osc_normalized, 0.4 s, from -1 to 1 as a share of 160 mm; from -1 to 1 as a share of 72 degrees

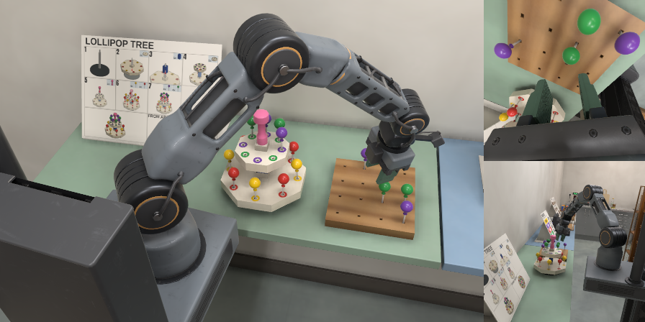R 410 -362 135, 16 16 -97, -76 -61 -22, 39. Base. Camera -426 -391 894, 68 30 -67, 35 -94 -6

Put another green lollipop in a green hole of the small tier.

[0.040, -0.059, -0.280, -0.003, 0.003, -0.021, 0.18, 0.000, 0.000, 0.000]
